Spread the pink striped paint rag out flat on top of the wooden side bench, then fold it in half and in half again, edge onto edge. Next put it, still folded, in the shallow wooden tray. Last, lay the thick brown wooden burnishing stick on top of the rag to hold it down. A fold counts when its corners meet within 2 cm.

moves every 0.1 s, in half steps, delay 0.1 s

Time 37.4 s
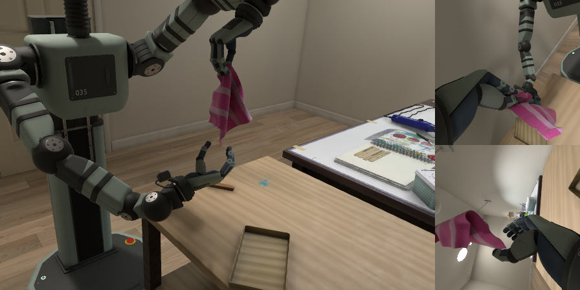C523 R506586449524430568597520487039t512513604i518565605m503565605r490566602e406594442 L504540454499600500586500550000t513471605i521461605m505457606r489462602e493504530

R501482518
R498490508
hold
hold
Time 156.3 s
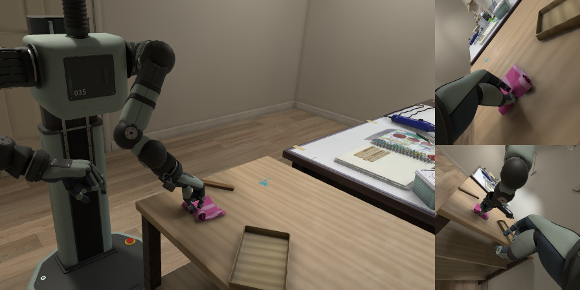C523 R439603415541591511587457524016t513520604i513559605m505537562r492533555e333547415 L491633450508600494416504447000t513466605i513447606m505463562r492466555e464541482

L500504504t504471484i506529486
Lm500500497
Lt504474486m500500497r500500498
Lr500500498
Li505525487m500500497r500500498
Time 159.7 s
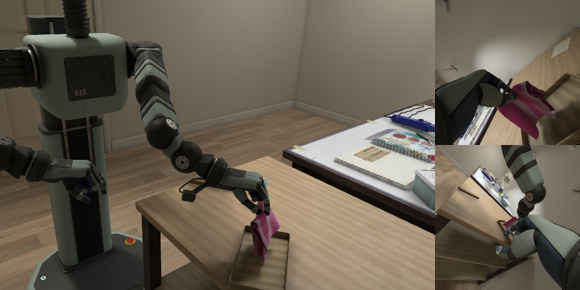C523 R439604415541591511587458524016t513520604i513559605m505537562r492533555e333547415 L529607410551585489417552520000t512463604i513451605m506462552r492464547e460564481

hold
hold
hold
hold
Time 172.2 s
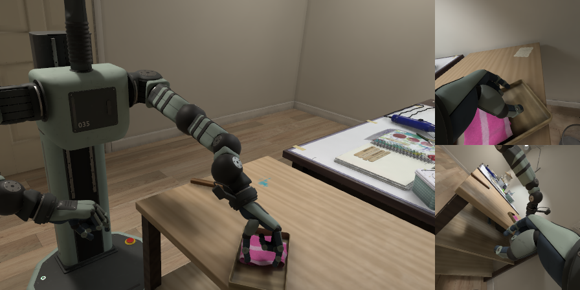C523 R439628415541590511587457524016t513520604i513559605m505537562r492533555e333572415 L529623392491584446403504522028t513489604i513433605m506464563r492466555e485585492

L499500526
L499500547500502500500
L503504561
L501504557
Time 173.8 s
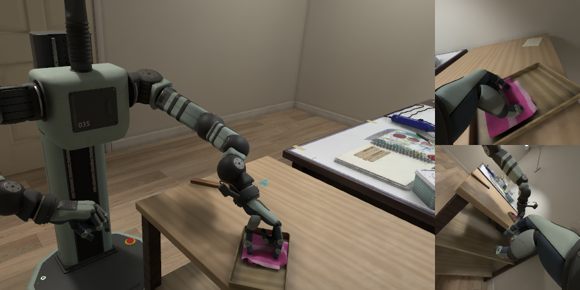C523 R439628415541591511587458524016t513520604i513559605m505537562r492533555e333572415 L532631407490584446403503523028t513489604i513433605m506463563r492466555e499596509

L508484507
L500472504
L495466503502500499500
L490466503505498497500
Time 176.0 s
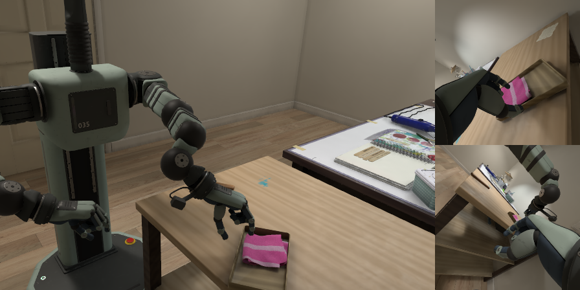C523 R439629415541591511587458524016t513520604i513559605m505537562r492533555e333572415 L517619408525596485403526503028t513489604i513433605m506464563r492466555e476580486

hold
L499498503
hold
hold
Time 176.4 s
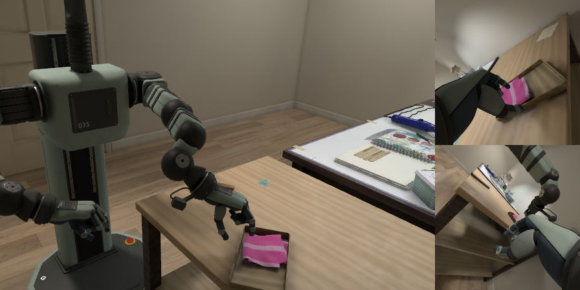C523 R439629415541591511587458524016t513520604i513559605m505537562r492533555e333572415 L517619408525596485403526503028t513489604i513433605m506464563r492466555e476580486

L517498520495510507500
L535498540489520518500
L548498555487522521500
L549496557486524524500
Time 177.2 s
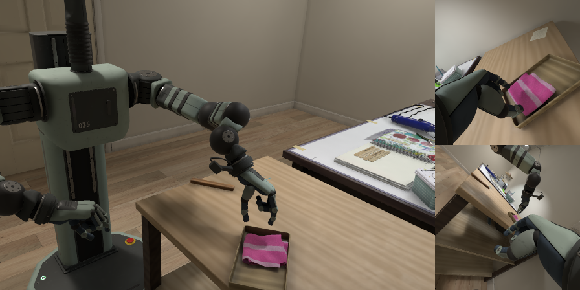C523 R439628415541591511587457524016t513520604i513559605m505537562r492533555e333572415 L531619422496595468404505528028t513489604i513433605m506463563r492466555e501587508

L521496525493510511500e523492535
hold
hold
hold
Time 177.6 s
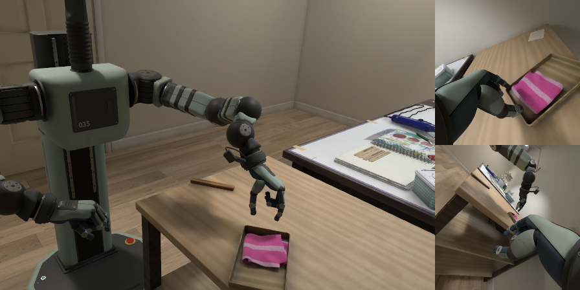C523 R439628415541591511587458524016t513520604i513559605m505537562r492533555e333572415 L534618426487593465406500534028t513489604i513433605m506463563r492466555e507586516

hold
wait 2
L498498501
hold
hold
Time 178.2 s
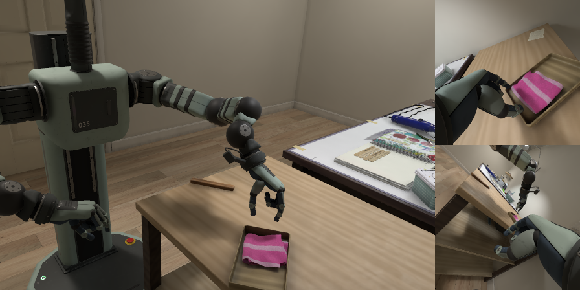C523 R439629415541591511587458524016t513520604i513559605m505537562r492533555e333572415 L534618426487593465406500534028t513489604i513433605m506463563r492466555e507586516

hold
L507496480492498491500e497496495
L515496454483496482500e499500494
L519498438477496476500
L521498432475494473500
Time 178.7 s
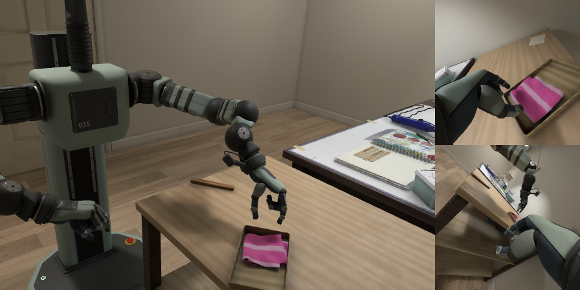C523 R439629415541591511587458524016t513520604i513559605m505537562r492533555e333572415 L536618421493591459406507532028t513489604i513433605m506463563r492466555e506585516

L520500431474494471500
L519502433475494473500
L517510446481494479500
L512520461487496485500
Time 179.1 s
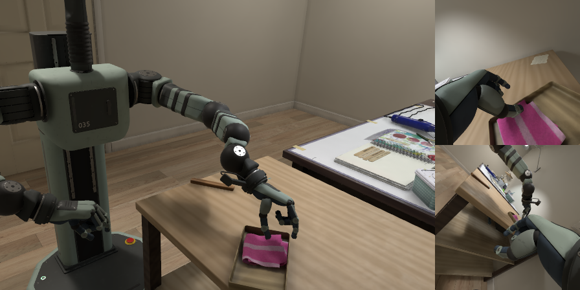C523 R439628415541591511587458524016t513520604i513559605m505537562r492533555e333572415 L540618407510584446408528526028t513489604i513433605m506463563r492466555e503587510

L508530474
L504532484496500498500
L501520495
hold
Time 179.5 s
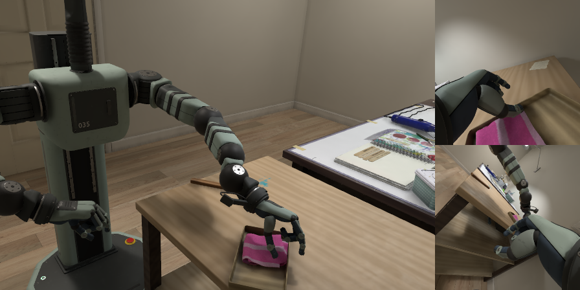C523 R439629415541591511587458524016t513520604i513559605m505537562r492533555e333572415 L543624398518578440410538522028t513489604i513433605m506463563r492466555e497590504

L499498503
L499498503
hold
hold
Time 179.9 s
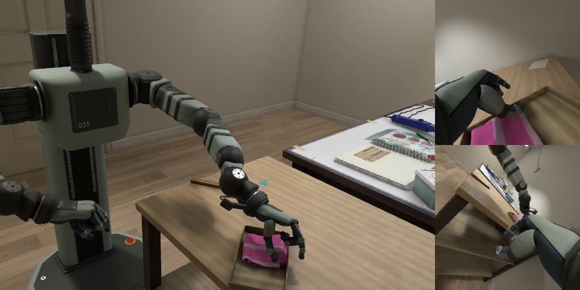C523 R439628415541591511587458524016t513520604i513559605m505537562r492533555e333572415 L543625398518578440410538522028t513489604i513433605m506463563r492466555e496590503

L500502504
L501506506
L501510506
L500510504
L500510504
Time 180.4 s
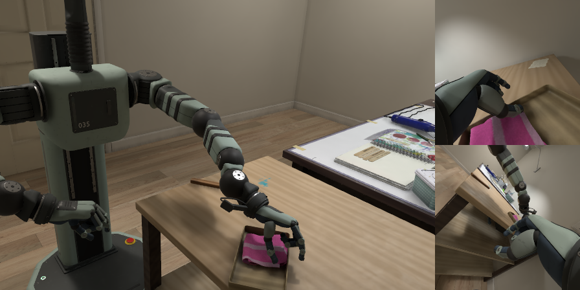C523 R439629415541591511587458524016t513520604i513559605m505537562r492533555e333572415 L544626398518578440410538522028t513489604i513433605m506463563r492466555e496591503

L500508504
L500506504
hold
L500502504
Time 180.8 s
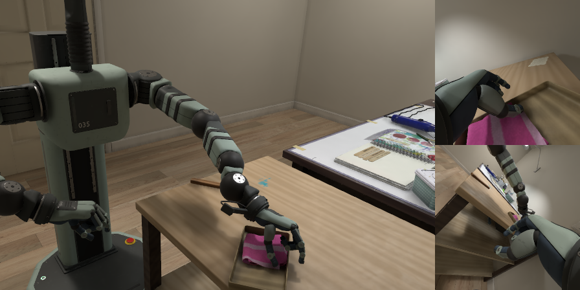C523 R439629415541591511587458524016t513520604i513559605m505537562r492533555e333572415 L544628398518578440410538522028t513489604i513433605m506463563r492466555e496592503

hold
L499502505
hold
L499502503
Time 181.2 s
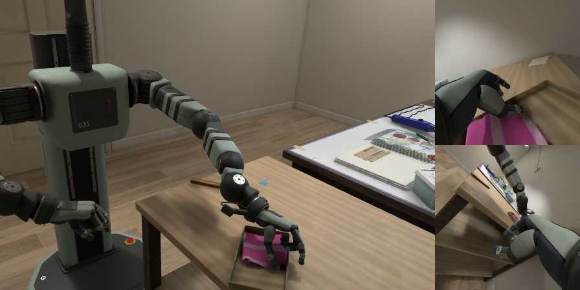C523 R439629415541591511587458524016t513520604i513559605m505537562r492533555e333572415 L544629398518578440410538522028t513489604i513433605m506463563r492466555e496592503

L499502503
hold
L500498504
hold
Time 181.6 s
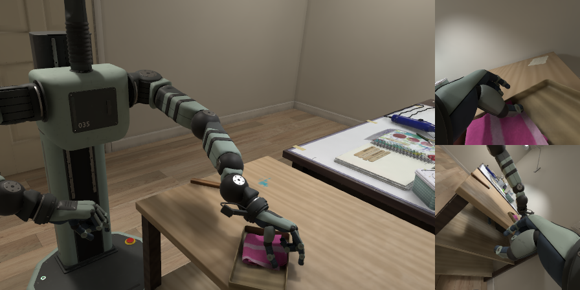C523 R439628415541591511587457524016t513520604i513559605m505537562r492533555e333572415 L544629399518578440410538522028t513488604i513433605m506463563r492466555e496592503

Lt499501500
hold
Lt499501500
hold
L502498503t499502500
L505498504
L509498504
L512498505
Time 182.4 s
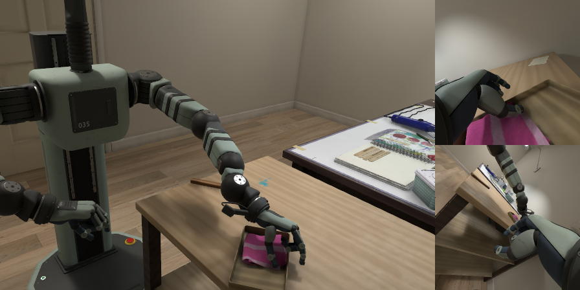C523 R439629415541591511587458524016t513520604i513559605m505537562r492533555e333572415 L544629399518578440410538522029t513490604i513433605m506463563r492466555e496592503

L510498506t499500501
L510500506t498500501
L510498506
L506494503t498499500
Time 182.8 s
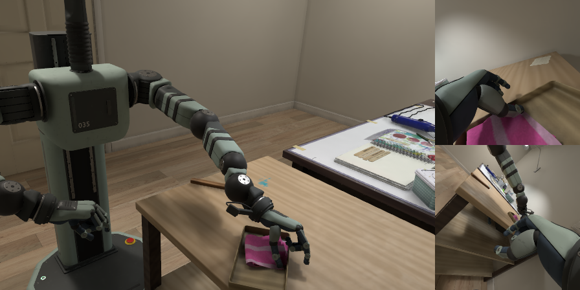C523 R439628415541591511587457524016t513520604i513559605m505537562r492533555e333572415 L547629399518578440410538522029t513490605i513433605m506463563r492466555e495592502

L505484504
L498472504t499499499
L495462507t501500499
L493464511501500502500
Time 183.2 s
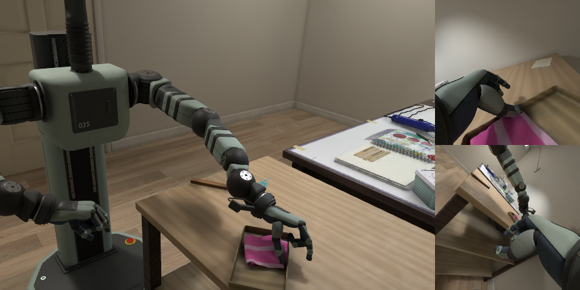C523 R439629415541591511587458524016t513520604i513559605m505537562r492533555e333572415 L548625399518578440410538522028t511489605i513433605m506463563r492466555e496590502

L488470523506502506500
L478480543513504515500
L472486560519504521500
L470488568520504523500
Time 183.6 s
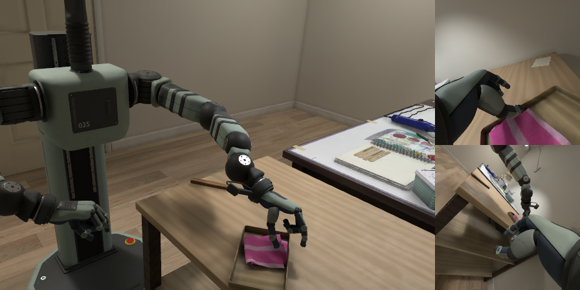C523 R439629415541591511587457524016t513520604i513559605m505537562r492533555e333572415 L544620405511583445408529525029t512489604i513433605m506463563r492466555e501587508

L469490571520506523500
L469492571521506525500e517492525
L471492565520504523500e508494514
L476494553518504519500
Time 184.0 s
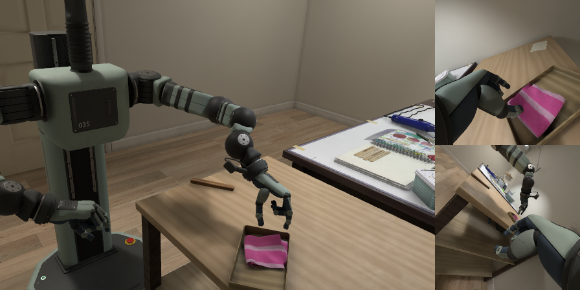C523 R439628415541591511587457524016t513520604i513559605m505537562r492533555e333572415 L537619420495590457406510532029t512489604i513433605m506463563r492466555e506584516

L482496536512504514500
hold
L497500506
hold
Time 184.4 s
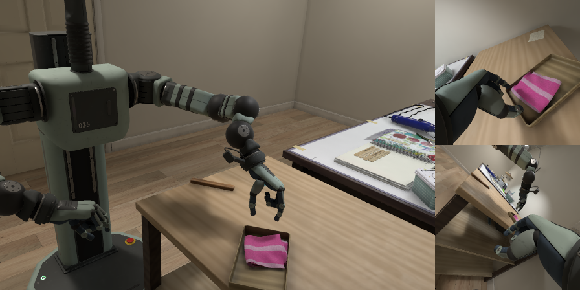C523 R439628415541591511587458524016t513520604i513559605m505537562r492533555e333572415 L534618426488593464406501534029t512489604i513433605m506463563r492466555e508583518

hold
hold
hold
L498498501
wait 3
L491494489501496486500
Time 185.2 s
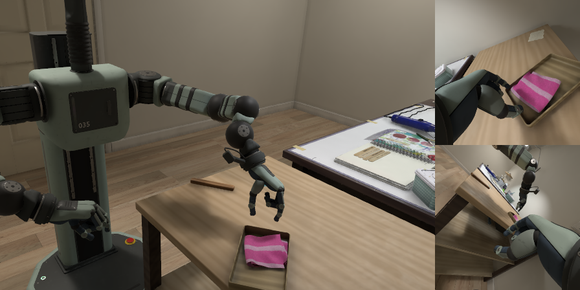C523 R439628415541591511587458524016t513520604i513559605m505537562r492533555e333572415 L534618426488593464406501534029t512489604i513433605m506463563r492466555e507583517

L483488475502490471500
L476484467502488464500
L477486469502488464500
L477486469502490464500
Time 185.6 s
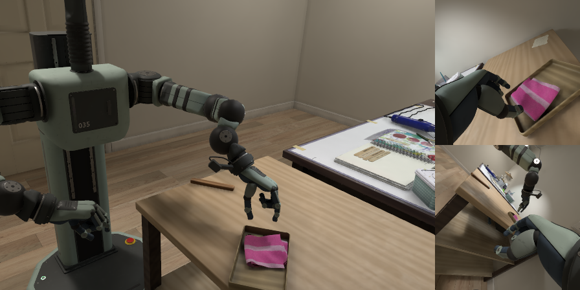C523 R439629415541591511587458524016t513520604i513559605m505537562r492533555e333572415 L532616421509593466406519528029t512489604i513433605m506463563r492466555e505582512

L480490470502490464500
L480492470502488464500
L477494469502488464500
L477494469502488464500
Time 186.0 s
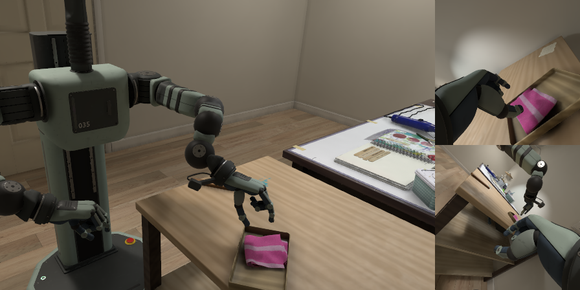C523 R439629415541591511587458524016t513520604i513559605m505537562r492533555e333572415 L528614414535588469412543521029t512489604i513433605m506463563r492466555e498581503

L480498470502488464500
L480500470501490462500
L481502472501490462500
L481504472501488465500
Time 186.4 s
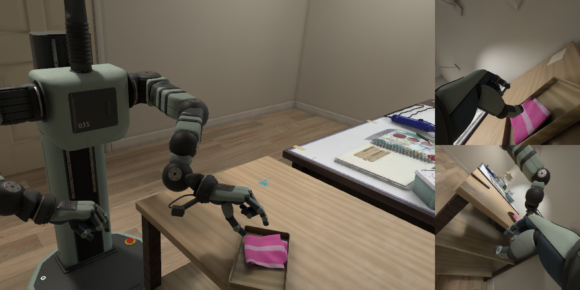C523 R439629415541591511587458524016t513520604i513559605m505537562r492533555e333572415 L525614407557578474423562516029t512489604i513433605m506463563r492466555e487581493

L481506472502488467500
L481504476501492469500e413534465
L485506479501494474500e416548475
L489504485501494478500e414560483
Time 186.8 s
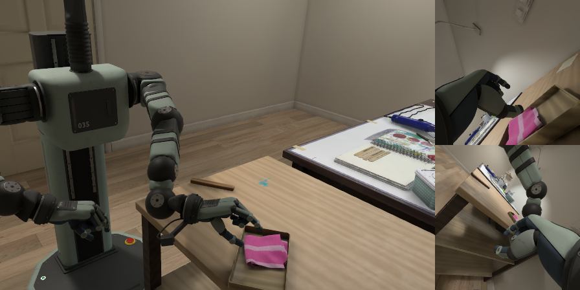C523 R439629415541591511587457524016t513520604i513559605m505537562r492533555e333572415 L522615401576562480439579511029t512489604i513433605m506463563r492466555e469585484

L493500495501496486500e438548492
hold
hold
hold
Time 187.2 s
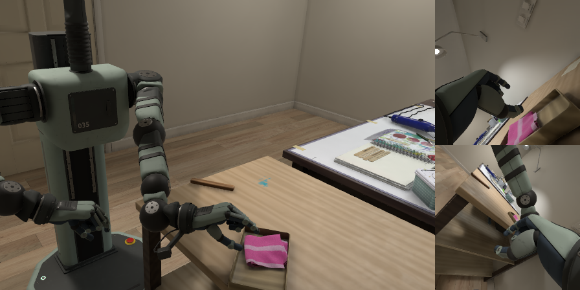C523 R439629415541591511587458524016t513520604i513559605m505537562r492533555e333572415 L521615398583553483448585510029t512489604i513433605m506463563r492466555e457594482

L500498507
hold
L496498505498504501500t500502500i500498500
L495496512500506504500
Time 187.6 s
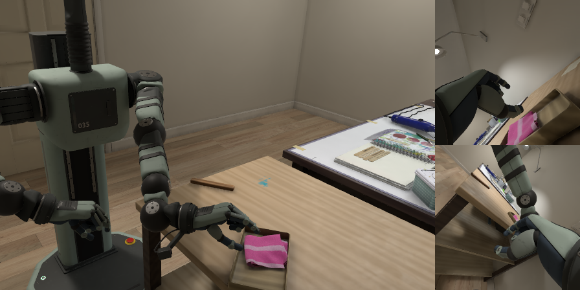C523 R439629415541591511587457524016t513520604i513559605m505537562r492533555e333572415 L521615398583553482448585510029t512489604i513433605m506463563r492466555e457593482

L500490523503506505500i500498500e532458503
L501488530503506505500e535460508
L500490528501506506500e536466507
L499492526501506506500e534472506
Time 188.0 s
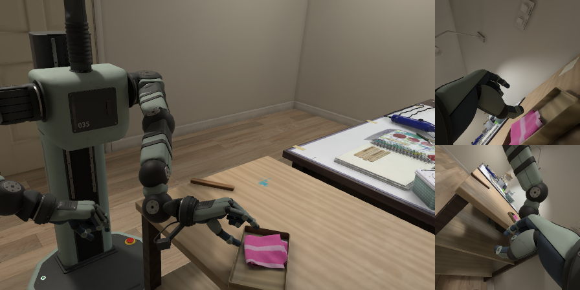C523 R439628415541591511587457524016t513520604i513559605m505537562r492533555e333572415 L520614401580556479446583514031t512491604i513431605m506463563r492466555e464586482

L498492529504510507500e537468511
L497488543507516512500e561452522
L499482558508520518500e583440540
L499480570509524520500
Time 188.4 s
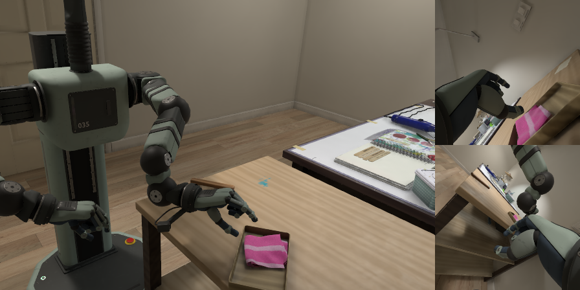C523 R439629415541591512587457524016t513520604i513559605m505537562r492533555e333572415 L520612408574562474442578522032t512491604i513430605m506463563r492466555e474577485

L498480575510526522500
L495482575511528523500
L495484575511528523500
L493488571512528521500
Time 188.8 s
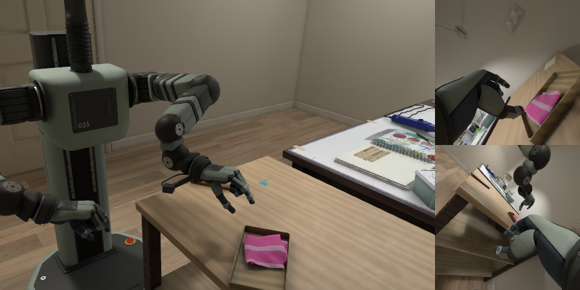C523 R439628415541591511587457524016t513520604i513559605m505537562r492533555e333572415 L519609423557575466437567540032t512491604i513430605m506463563r492466555e494565501

L492492570513530518500
L489496564514532513500
L489498562515534510500
L488500560516534507500e536496611
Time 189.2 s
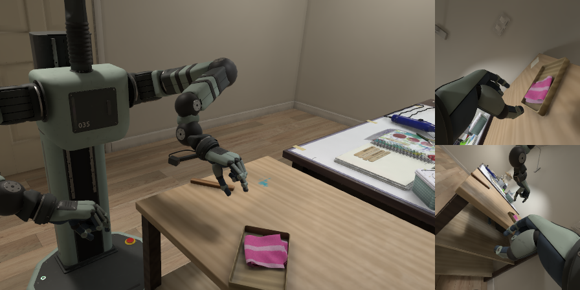C523 R439628415541591511587457524016t513520604i513559605m505537562r492533555e333572415 L516608437541583463441555559032t512491604i513430605m506463563r492466555e507556523

L487502561516534507500e530508612
L486504559513534506500
L487506558513534506500
L487506558516534507500
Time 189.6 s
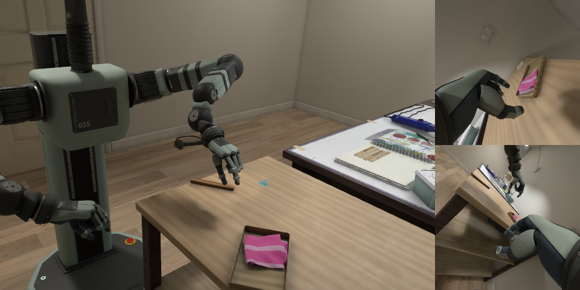C523 R439629416541591511587458524016t513520604i513559605m505537562r492533555e333572415 L514609448530588464454546576032t512491604i513430605m506463563r492466555e513556546

L486504556516534507500
L485506557516534507500
L485506557515534505500
L486506556513532506500
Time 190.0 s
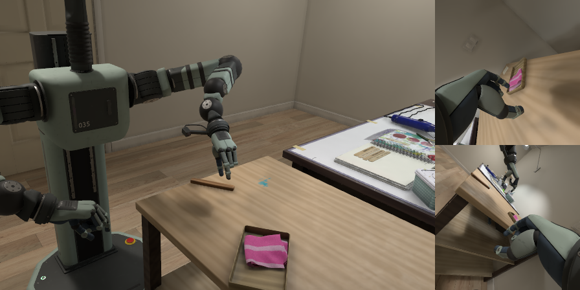C523 R439628416541591511587458524016t513520604i513559605m505537562r492533555e333572415 L510611461515594469476534591032t512491604i513430605m506463563r492466555e513560564

L486506556516534507500
L486508556516534507500
L485510555516532507500
L486516552515532505500
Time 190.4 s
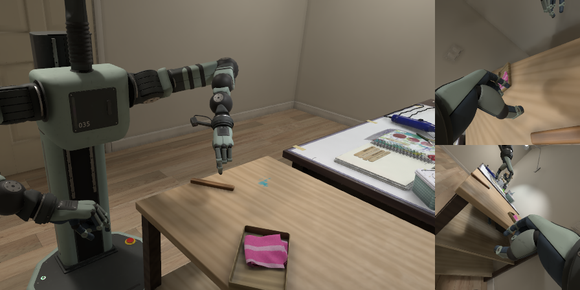C523 R439628416541591511587458524016t513520604i513559605m505537562r492533555e333572415 L507613473504597476498524597032t512491604i513430605m506463563r492466555e511564577

L487522549515532505500
L486534547514530504500
L484544544512526500500
L484548537510520497500
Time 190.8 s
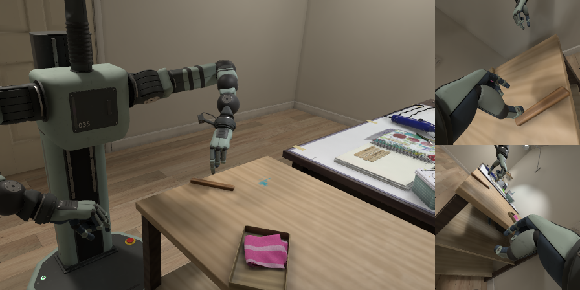C523 R439628416541591511587458524016t513520604i513559605m505537562r492533555e333572415 L504619484497599486519514597032t512491604i513430605m506463563r492466555e509567582

L487542529508516498500
L491526517504510500500
hold
L499500503
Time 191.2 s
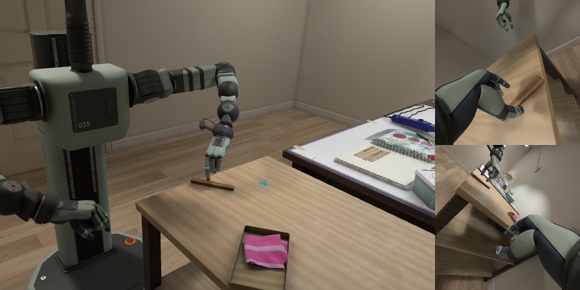C523 R439628416541591511587458524016t513520604i513559605m505537562r492533555e333572415 L502626489497600491529510595032t512491604i513430605m506463563r492466555e509570584

hold
hold
L498510501503500498500
L501524502507502496500
L501530502508502498500
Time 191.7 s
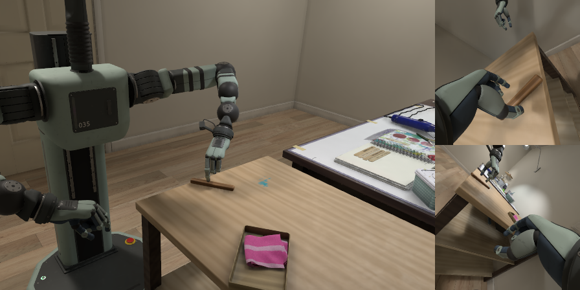C523 R439628416541591511587458524016t513520604i513559605m505537562r492533555e333572415 L502628489498600493529508595032t512491604i513430605m506463563r492466555e509570583

L501530502508502498500
L501518502
hold
L498500501
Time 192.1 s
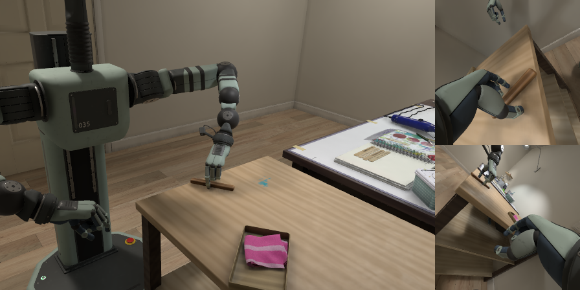C523 R439629415541591511587458524016t513520604i513559605m505537562r492533555e333572415 L502633489499600497531503595032t512491604i513430605m506463563r492466555e510569580

hold
Lt501498500i500501500
Lt501494500i500505500
Lt500494500
Lt500495500i500505500
Lt500496500i500505500
